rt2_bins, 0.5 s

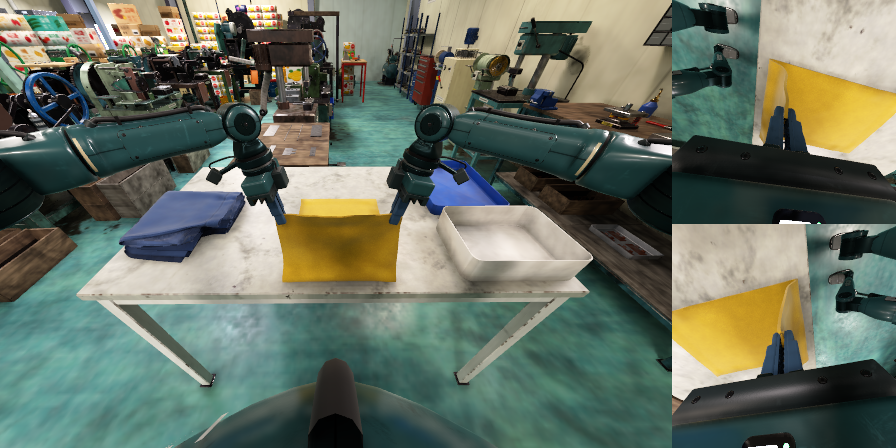R 519 -134 181, -3 21 -98, -100 0 3, 4. L 519 125 182, -3 -21 -98, 100 0 -3, 4. Base. Head 0 40. Camera 115 0 501, 77 0 -64, 0 -100 0

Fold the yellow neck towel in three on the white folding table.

0 137 127 119 128 137 127 248 136 128 120 128 138 128 242 128 128 128 128 128
